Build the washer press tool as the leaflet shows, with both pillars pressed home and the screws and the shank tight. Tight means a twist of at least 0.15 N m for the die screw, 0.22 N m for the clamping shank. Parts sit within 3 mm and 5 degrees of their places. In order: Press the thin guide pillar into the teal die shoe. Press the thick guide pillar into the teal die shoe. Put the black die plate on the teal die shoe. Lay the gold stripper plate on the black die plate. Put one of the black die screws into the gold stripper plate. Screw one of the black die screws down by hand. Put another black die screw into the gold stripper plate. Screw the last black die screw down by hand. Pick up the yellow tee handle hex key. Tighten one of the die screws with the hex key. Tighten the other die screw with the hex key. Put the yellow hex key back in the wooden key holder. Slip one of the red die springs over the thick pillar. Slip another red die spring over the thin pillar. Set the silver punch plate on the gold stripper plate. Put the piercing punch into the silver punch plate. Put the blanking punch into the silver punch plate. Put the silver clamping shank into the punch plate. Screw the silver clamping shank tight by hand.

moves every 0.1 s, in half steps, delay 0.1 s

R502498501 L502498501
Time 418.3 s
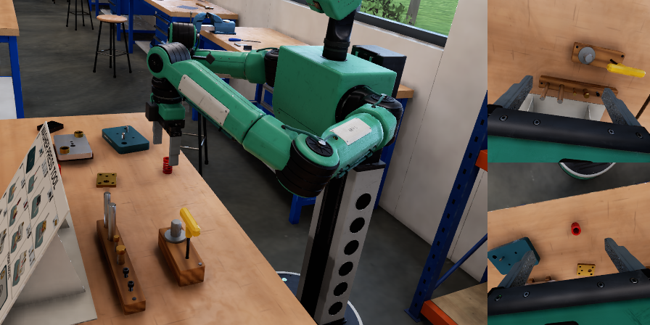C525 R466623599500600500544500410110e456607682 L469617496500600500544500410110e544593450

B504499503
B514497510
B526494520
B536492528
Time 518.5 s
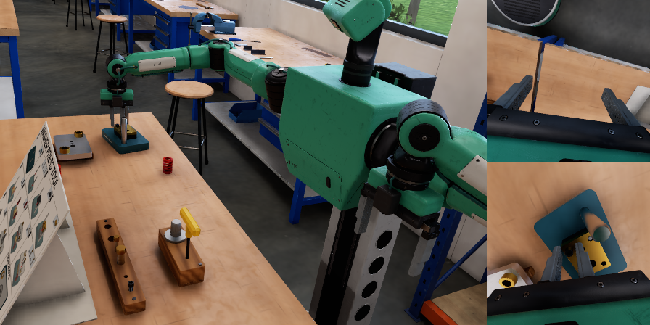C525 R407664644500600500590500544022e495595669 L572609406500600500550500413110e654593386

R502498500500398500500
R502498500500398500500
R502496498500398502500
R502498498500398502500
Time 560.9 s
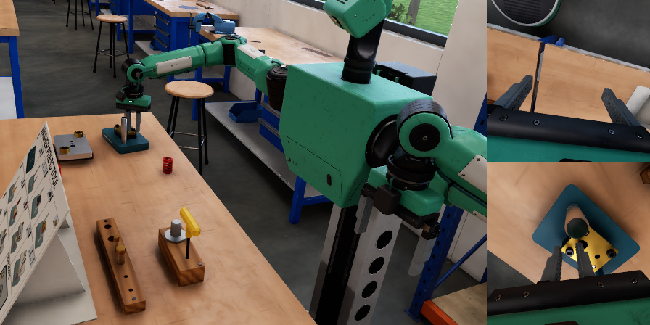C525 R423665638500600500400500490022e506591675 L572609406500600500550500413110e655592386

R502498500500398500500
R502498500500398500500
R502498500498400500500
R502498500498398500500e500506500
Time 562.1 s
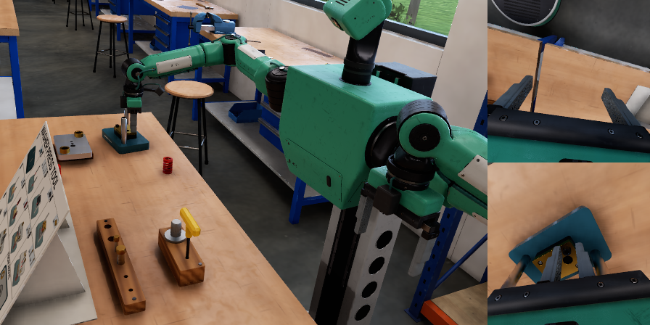C525 R423664638500600500525500403019e506591675 L572609406500600500550500413110e654593386

hold
hold
hold
hold
hold
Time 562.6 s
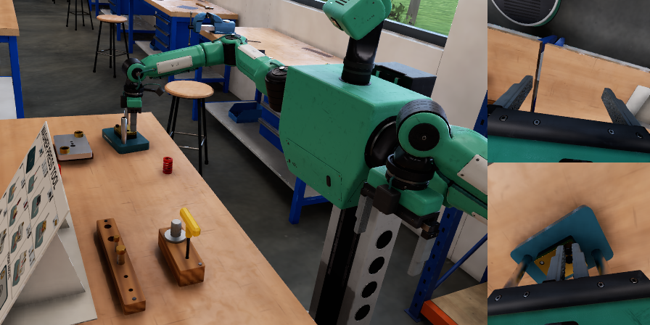C525 R422664638499600500524500403012e506591675 L572609406500600500550500413110e654593386

R504498496500542500500
R504496496500586500500
R504496496500602500500
R504498496498602500500e496506500
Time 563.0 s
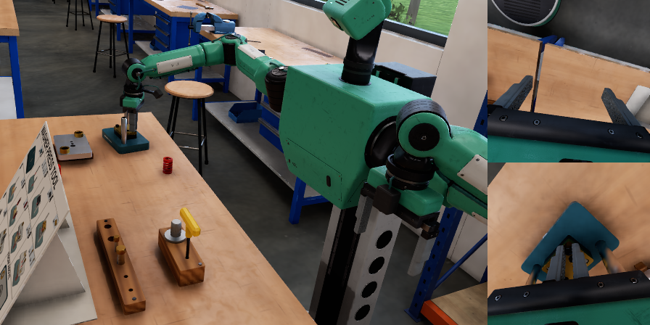C525 R422664638499600501474500403012e506590675 L572609406500600500550500413110e654593386

R504498496498604500500e498508500
R504498496498604500500
R504498496498602500500
R504498496500602500500
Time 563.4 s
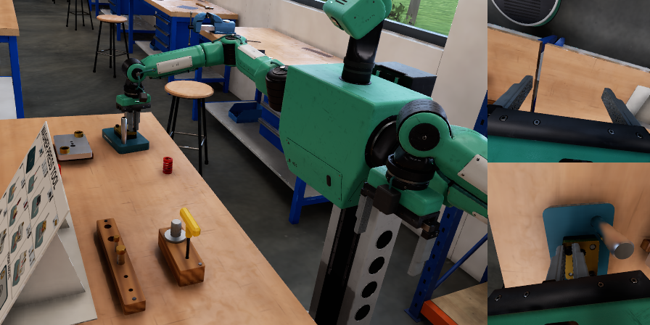C525 R423665638500600501409500458012e506591675 L572609406500600500550500413110e654592386

R504498496500604500500
R504498496498604500500
R504498496498604500500e498506500
R504496496500602500500
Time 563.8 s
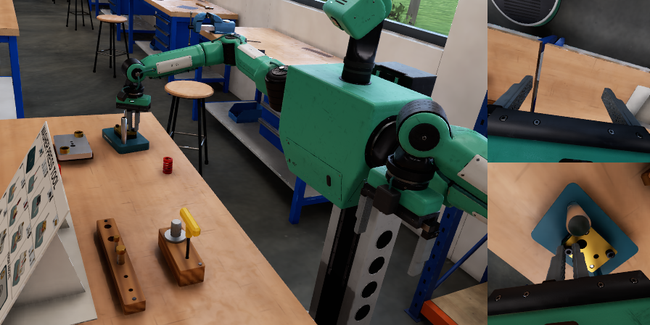C525 R423665638500600501403500525012e506591675 L572609406500600500550500413110e654593386

R504496496500602500500
R504496496498604500500
R504496496498604500500
R504498496500604500500
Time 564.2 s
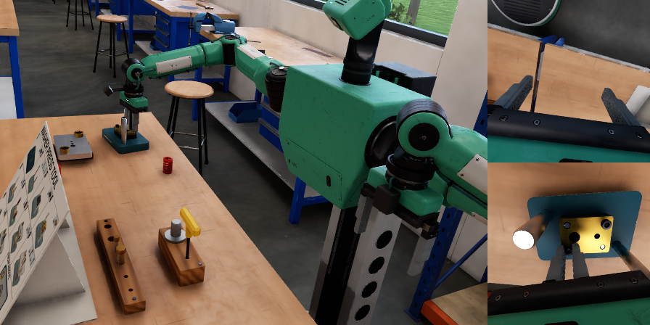C525 R423665638500600500449500586012e506590675 L572608406500600500550500413110e654593386

R502498496500602500500
R502496496500602500500e498506500
R502496496500604500500e500508502
R502496498500604500500
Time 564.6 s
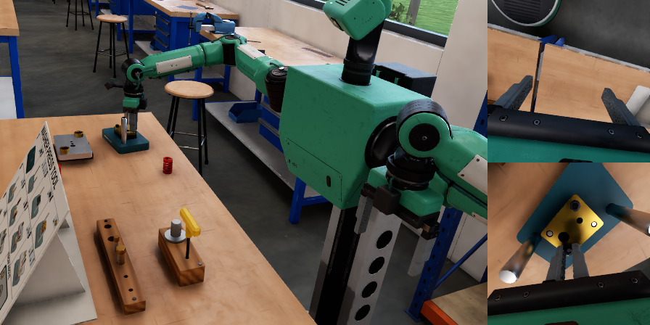C525 R422665638500600500533500594012e506591675 L572608406500600500550500413110e654592386

R504496498500604500500
R504496496500604500500
R504498496500602500500
R504498496500602500500
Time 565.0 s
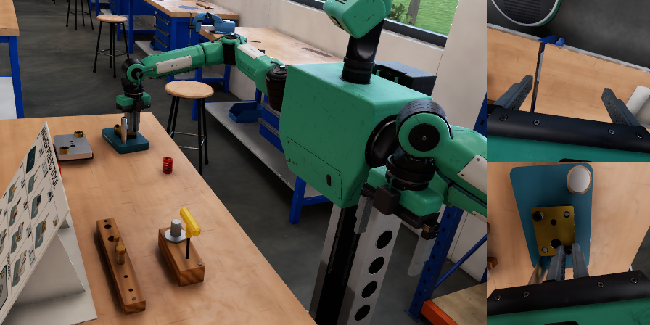C525 R422665638500600500585500552012e506590675 L572609406500600500550500413110e655592386

R504498496500602500500e498506500
R504498496500602500500
R504498496498604500500
R504498494498604500500
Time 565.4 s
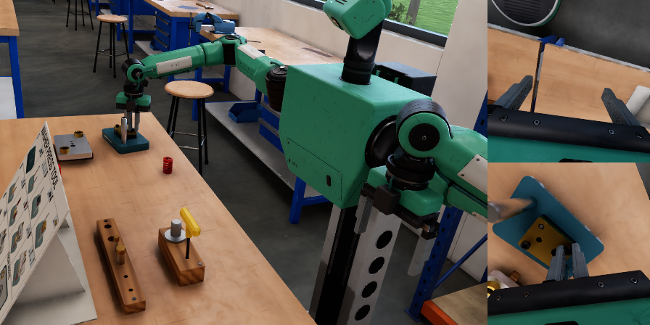C525 R422665638500600500597500477012e506591675 L572608406500600500550500413110e654592386

R506498494500602500500
R506498494500596500500
R506498494498560500500
hold
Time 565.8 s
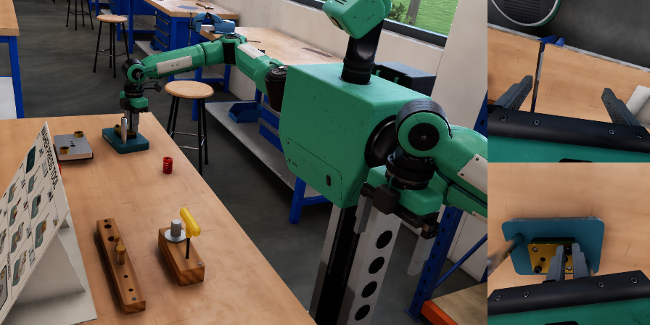C525 R422665638499600500563501423012e506590675 L572609406500600500550500413110e654592386

hold
R506498494498500498500
hold
R506498494498500498514
R506498494498500498511
R504498496500500500500
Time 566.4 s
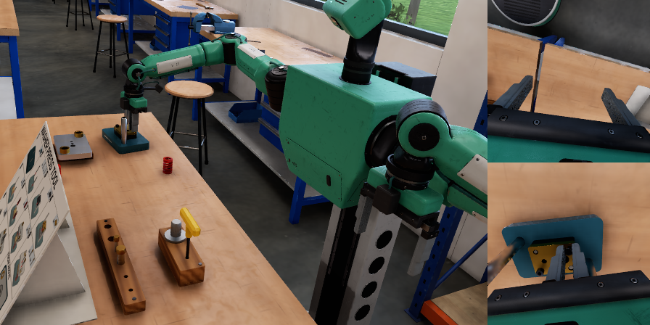C525 R423665638500600500563500422026e506590675 L572609406500600500550500413110e655592386

hold
R502498500500492500500
R502498500500456500500e500508502
R502498500500418500500
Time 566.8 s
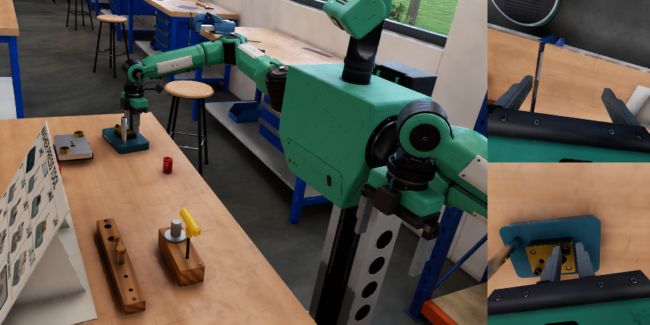C525 R423665637500600500568500427023e506591675 L572609406500600500550500413110e655592386

R502498500500402500500
R504500502500400500500
R502498502500398500500
R502496502500398500500
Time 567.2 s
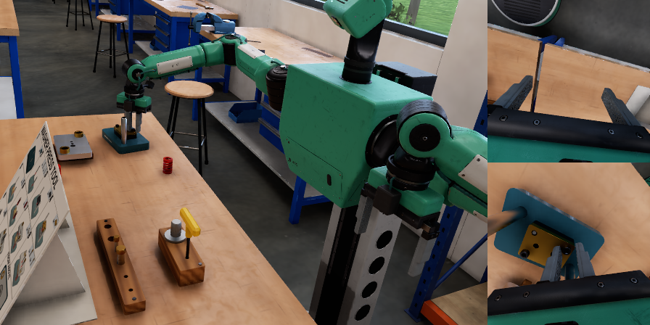C525 R423665638500600500600500502023e506590675 L572609406500600500550500413110e655592386

R500496500500398500500
R500498500500398500500e498508500
R500498500500398500500
R500496500498398500500
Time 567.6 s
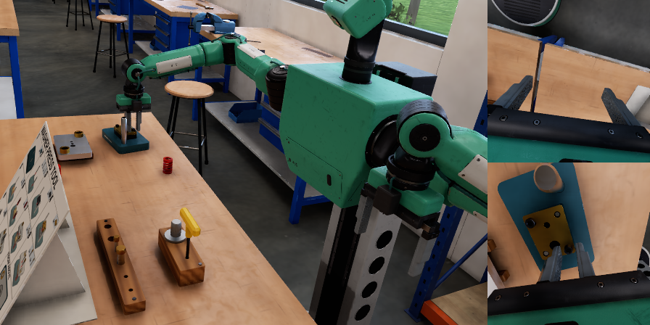C525 R423665638501600500576500565023e506591675 L572609406500600500550500413110e654592386

R502498500500398500500
R504500500500398502500
R502498500500398502500
R502496500500398500500
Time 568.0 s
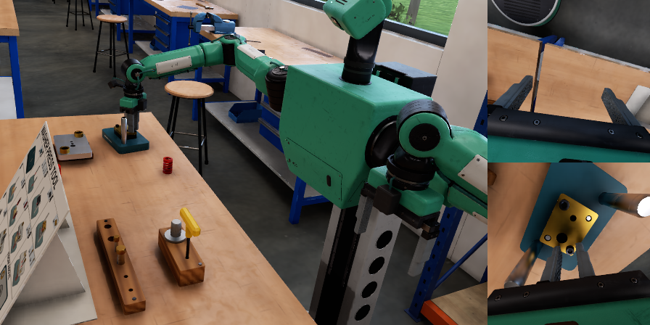C525 R423665638500600500499500600023e506590675 L572609406500600500550500413110e654592386

R502498500500398500500e498506500
R502498500500400500500e498508500
R502496500500398500500e500504500
R502498502500398500500
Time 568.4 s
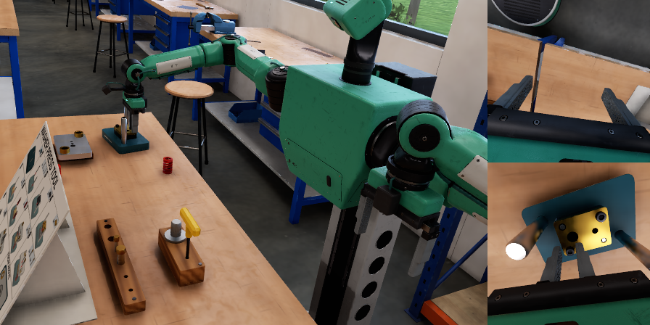C525 R422665638500600500436500577023e506591675 L572609406500600500550500413110e654592386

R504500502500398500500
R504498500500398500500
R502498498498398500500
R500498498498398500500
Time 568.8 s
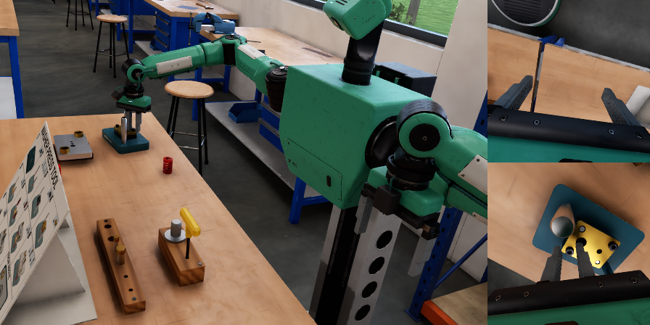C525 R423665638500600500400500500023e506591675 L572609406500600500550500413110e654593386

R502498500500400500500
R504498500500398500500e500506502
R504498500500398500500e502508502
R500496500500398502500
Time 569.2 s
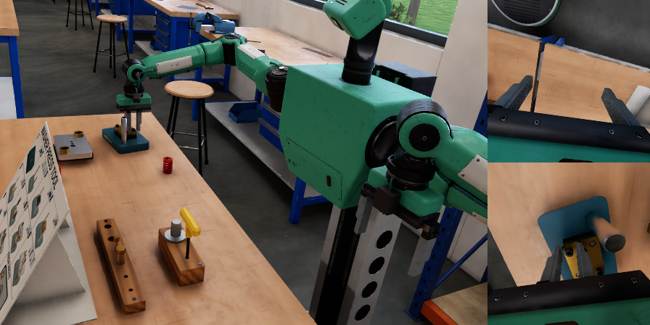C525 R423665638500600500429500429023e506591675 L572609406500600500550500413110e655592386

R502498500500398500500
R502498500500398500500
R502498500500400500500
R502498502500406500500
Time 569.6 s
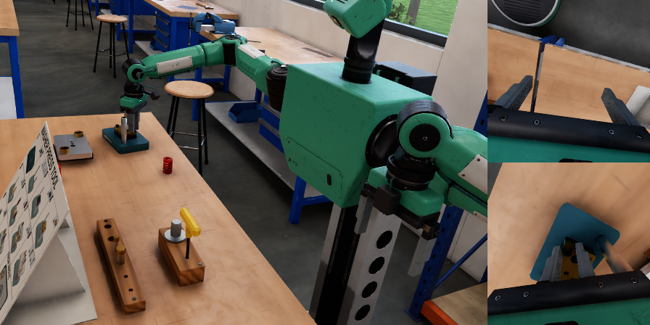C525 R423665638500600500499500400023e506591675 L572609406500600500550500413110e655592386

R502498500500440500500
hold
hold
R502498500500500500477
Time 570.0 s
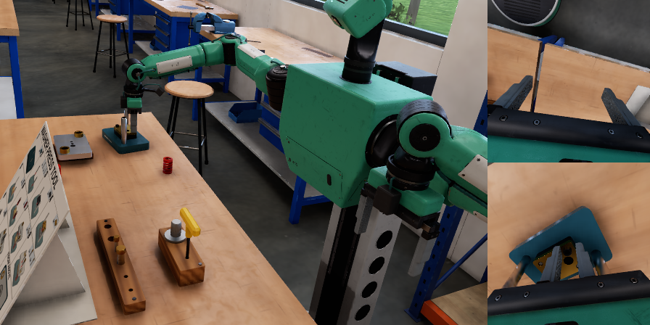C525 R423665638500600500525500403023e506590675 L572609406500600500550500413110e655592386

hold
hold
hold
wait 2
R504498496500544500500
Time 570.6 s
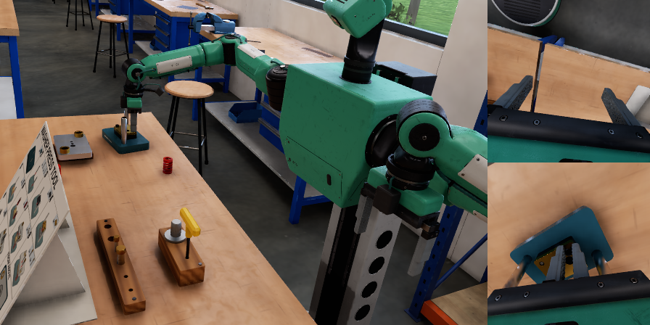C525 R423665638500600500525500403012e506590675 L572609406500600500550500413110e655592386

R504498496500588500500e500506500
R504500496500602500500e500508500
R502500496500602500500
R502500496500602500500
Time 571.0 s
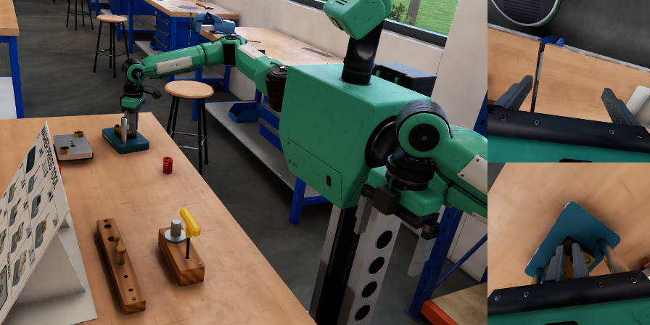C525 R423665638500600500465500406012e506591675 L572609406500600500550500413110e654593386

R502500496500604500500
R502500496500604500500
R502500496500604500500
R502500496498602500500
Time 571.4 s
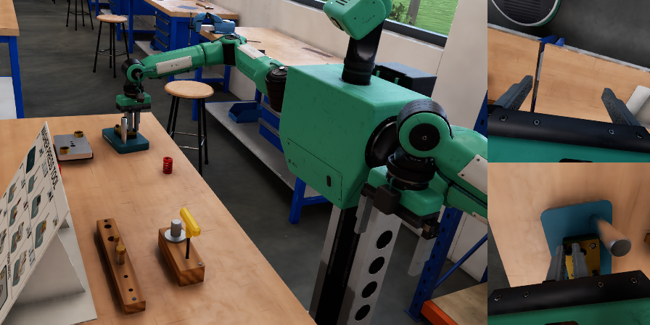C525 R423665638500600501409501458012e506590675 L572609406500600500550500413110e654593386

R504500496498602502500e500506502
R504500496500604502500
R504498496500604500500
R504498496500602500500
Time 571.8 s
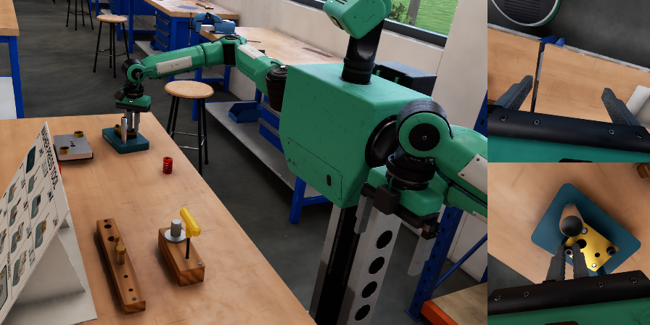C525 R422665638500600501406500534012e506591675 L572609406500600500550500413110e655592386

R504498496500604500500
R506500496498604500500
R506500496498602500500e500504500
R506500496500602500500e498506500
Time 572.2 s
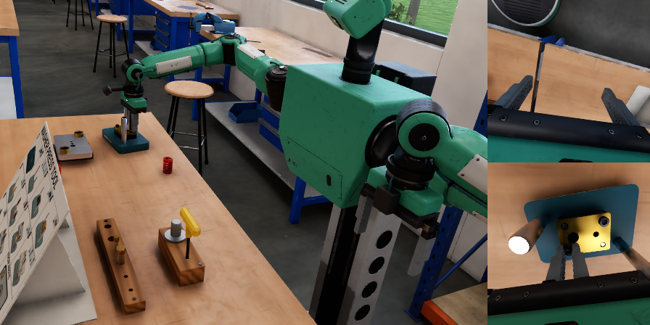C525 R422665638500600500457500590012e506591675 L572609406500600500550500413110e654592386

R506500496500604498500e500504500
R506500496498604498500
R506500496498604500500
R506500496500604500500
